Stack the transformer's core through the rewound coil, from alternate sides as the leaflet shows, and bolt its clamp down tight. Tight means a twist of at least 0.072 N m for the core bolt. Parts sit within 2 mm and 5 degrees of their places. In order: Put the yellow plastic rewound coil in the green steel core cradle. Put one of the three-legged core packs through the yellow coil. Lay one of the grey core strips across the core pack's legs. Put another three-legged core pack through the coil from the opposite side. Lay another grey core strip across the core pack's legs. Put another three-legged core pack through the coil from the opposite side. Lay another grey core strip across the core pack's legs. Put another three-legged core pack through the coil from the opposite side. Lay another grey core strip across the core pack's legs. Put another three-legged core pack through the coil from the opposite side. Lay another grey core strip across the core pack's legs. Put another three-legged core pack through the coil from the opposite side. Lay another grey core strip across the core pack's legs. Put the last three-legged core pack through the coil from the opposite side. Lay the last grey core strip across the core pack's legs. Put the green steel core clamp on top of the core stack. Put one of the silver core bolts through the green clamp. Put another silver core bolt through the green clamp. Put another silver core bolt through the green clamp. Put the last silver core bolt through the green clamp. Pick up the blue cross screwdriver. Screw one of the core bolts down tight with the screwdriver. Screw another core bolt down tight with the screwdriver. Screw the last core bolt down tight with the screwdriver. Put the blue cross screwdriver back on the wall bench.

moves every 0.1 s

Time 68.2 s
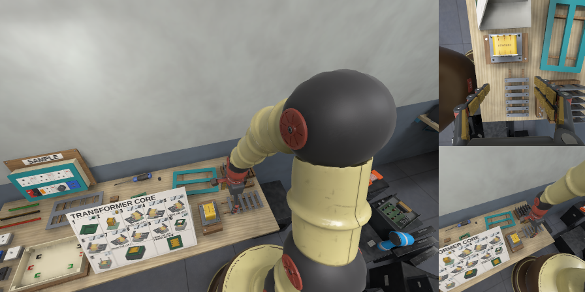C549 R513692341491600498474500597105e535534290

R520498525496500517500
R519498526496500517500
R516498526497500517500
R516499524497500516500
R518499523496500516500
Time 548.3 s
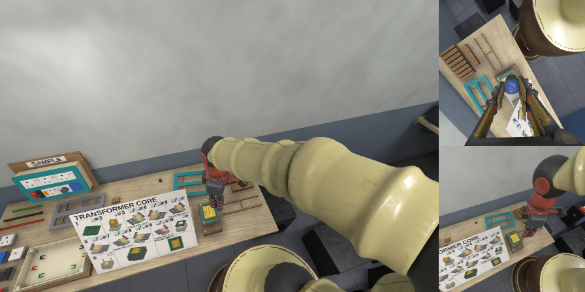C549 R500659324501600500487500401031e547532251

R501498499500445500500
R501498499500445500500
R501498499500445501500
R502498499500446501500
R501498499500449500500
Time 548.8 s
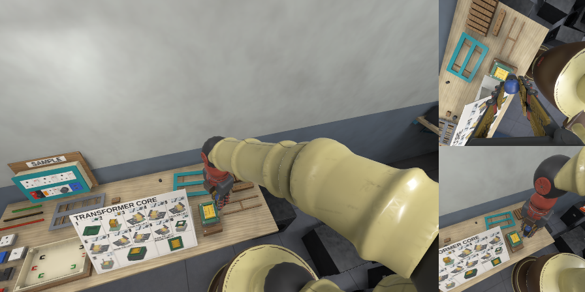C549 R500659324500600500575500434031e547532250

R501498499501467500500
hold
hold
R502499499500500500500
hold
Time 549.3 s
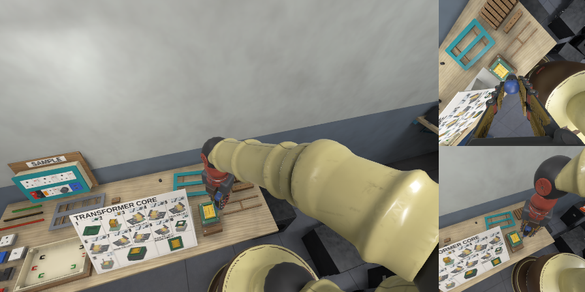C549 R500659324500600501586500450031e547532250

hold
hold
R501499498
hold
hold
R501498499
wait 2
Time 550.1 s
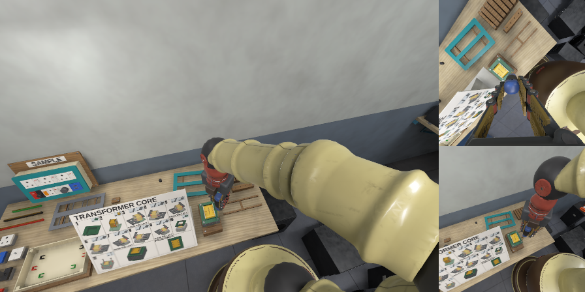C549 R500659323500600501586500450031e547532250

R502499498
R502499496
R502501496
R502502498
R502504499
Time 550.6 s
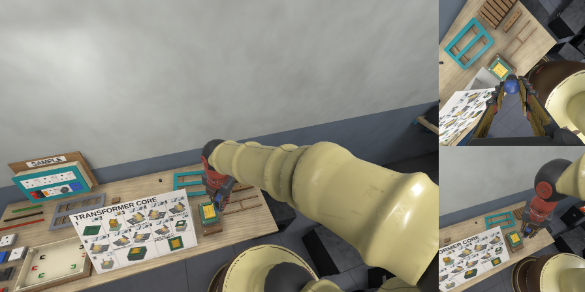C549 R500659323500600501586500450031e548532250

R501505500
hold
hold
hold
R502500498
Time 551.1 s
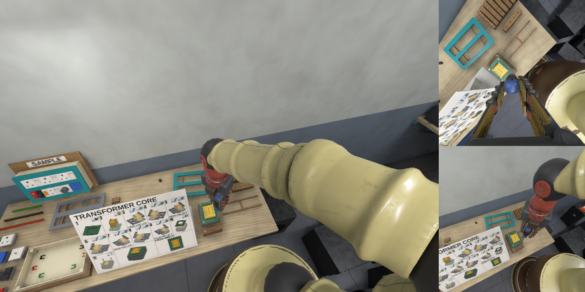C549 R499659323501600500586499450031e547532251

R503497498
R503495499
hold
R501496502
R500498503
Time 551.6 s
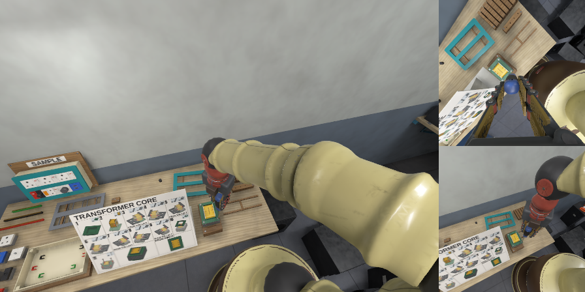C549 R500658323500600501586500450031e548532250

R500498503
hold
hold
hold
R501499499
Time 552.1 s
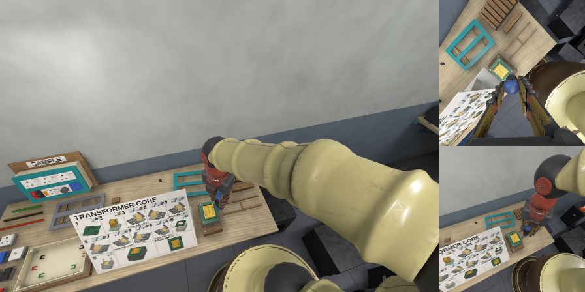C549 R500658324500600501586500450031e547532250

R500499499
R500499499
hold
hold
R501499498
hold
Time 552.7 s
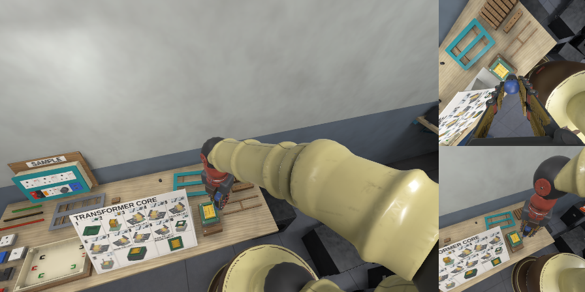C549 R499659324500600501586500450031e547532250

R501501498
R501503499
R501504499
R501504499
hold
